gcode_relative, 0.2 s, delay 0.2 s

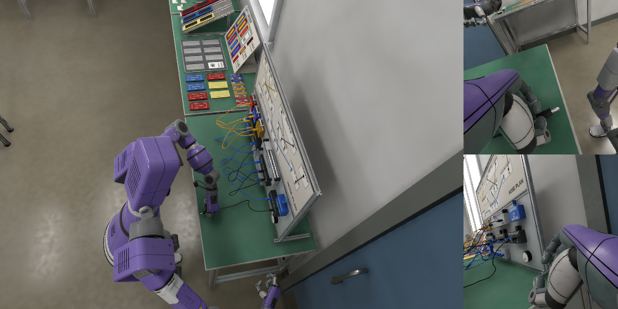R 475 -264 120, -10 86 -50, 80 37 47, 12, tips 18 28 106, 18 66 108, 6 43 74, -10 40 66. L 270 122 14, -25 -4 -97, -19 98 1, 0, tips 18 -35 106, 19 -56 108, 7 -44 64, -10 -42 57. Base. Camera 167 -446 1576, 17 50 -85, 98 -19 8

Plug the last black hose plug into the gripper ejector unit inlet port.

T1 G91 G1 X0.0 Y0.0 Z0.0 A0.0 B0.0 C0.0 S12.0
T2 G91 G1 X2.2 Y-5.5 Z1.9 A-0.1 B-0.1 C3.9 S0.0
